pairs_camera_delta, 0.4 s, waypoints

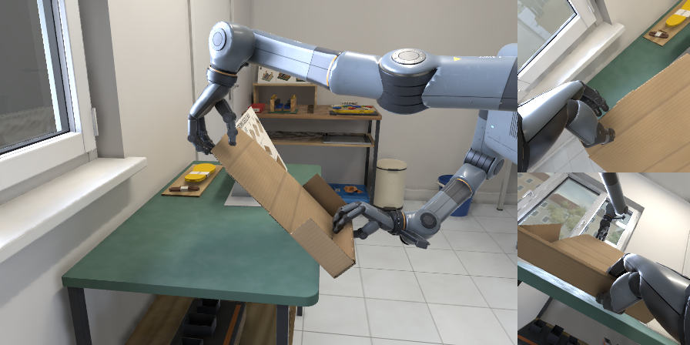R 209 152 1044, -86 51 7, -51 -84 -18, 3, tips 17 37 122, 24 56 125, 6 56 125, -13 57 120. L -85 -67 919, 33 92 23, 92 -25 -31, 35, tips 17 -21 123, 26 -72 125, 6 -72 125, -15 -73 121. Base. Camera 489, -1 -96 -29

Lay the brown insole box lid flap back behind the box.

R: position x=+0 y=+0 z=+0 rotation rx=+0.0 ry=+0.0 rz=+0.1 grip=-3 thumb thumb_x=+3 thumb_y=+25 thumb_z=-11 index index_x=-2 index_y=-20 index_z=-9 middle middle_x=+0 middle_y=-11 middle_z=-6 ring ring_x=+0 ring_y=-2 ring_z=-1 | L: position x=+3 y=+12 z=+2 rotation rx=+0.1 ry=-0.1 rz=+0.1 grip=-12 thumb thumb_x=+0 thumb_y=-5 thumb_z=+0 index index_x=+0 index_y=+6 index_z=+0 middle middle_x=+0 middle_y=+8 middle_z=+0 ring ring_x=+0 ring_y=+8 ring_z=+0 | base forward=+0 left=+0 turn_left=+0.0
